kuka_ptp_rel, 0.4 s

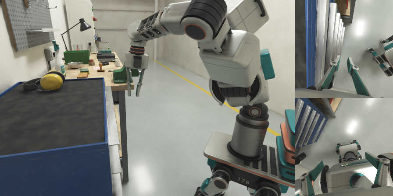R joints 165 1 -78 76 -91 141 -144, 361 44 1199, -6 0 -100, 0 -100 0, 144. L joints 10 132 21 111 -84 92 135, 541 428 968, 7 8 -99, -74 -66 -11, 27. Torso joints 129. Camera 80 1063 1248, 48 -80 -37, -85 -52 1

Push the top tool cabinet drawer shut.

R: PTP_REL {A1 -0.01, A2 -0.05, A3 -0.04, A4 -0.06, A5 -0.01, A6 0.01, A7 -0.05}
L: PTP_REL {A1 4.84, A2 3.01, A3 2.02, A4 -0.82, A5 3.57, A6 6.06, A7 -2.70}
L: GRIP(86.2)
